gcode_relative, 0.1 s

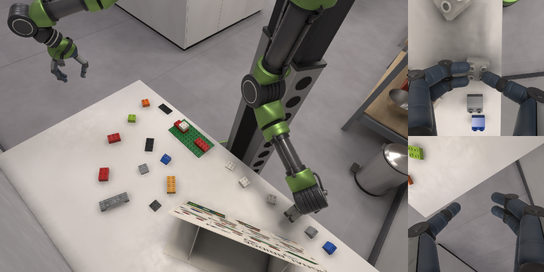R 646 -227 963, -1 0 -100, 100 1 -1, 46, tips 0 -33 146, 12 31 146, -12 31 146. L -19 460 779, 0 0 -100, -97 -26 0, 15, tips 0 16 129, 12 -17 131, -12 -17 131. Base. Camera 488 618 1629, -28 -54 -80, -94 33 11

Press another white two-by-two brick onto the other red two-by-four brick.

T2 G91 G1 X0.0 Y-0.3 Z0.2 A0.0 B0.0 C0.0 S0.0
T2 M100 (thumb) 0.0 0.6 -1.0
T2 M100 (index) 0.0 -1.0 -0.5
T2 M100 (middle) 0.0 -0.9 -0.6
